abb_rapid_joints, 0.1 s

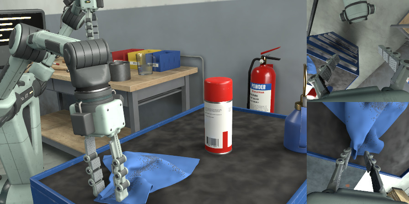R joints 138 25 125 50 23 81 -113, 500 -677 28, 6 -6 -100, 82 -56 9, 41. L joints 142 8 -89 66 -42 115 -110, 406 -36 244, 0 0 -100, 0 100 0, 116. Torso joints 256. Camera 576 -1196 331, 3 96 -27, 100 -4 -6
T_ROB_R: MoveAbsJ [137.7,25.1,124.9,50.3,23.1,81.2,-113.4], vmax, fine, tool0;
T_ROB_R: g_MoveTo 41.3;
T_ROB_L: MoveAbsJ [142.4,7.9,-88.9,66.2,-42.2,115.2,-109.7], vmax, fine, tool0;
T_ROB_L: g_MoveTo 116.0;
Set_torso [255.8];

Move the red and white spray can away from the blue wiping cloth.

T_ROB_R: g_MoveTo 46.2;
